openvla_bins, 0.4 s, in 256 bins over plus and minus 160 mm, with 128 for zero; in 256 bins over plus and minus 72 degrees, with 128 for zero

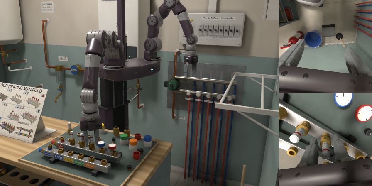R -221 228 1184, 0 96 28, 95 -8 30, 35. L 338 -130 1722, -1 96 28, 65 -21 73, 94. Base. Camera 1505, 0 -96 -28

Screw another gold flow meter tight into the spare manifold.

128 128 127 129 44 104 96 128 128 128 128 128 128 255 128 128 128
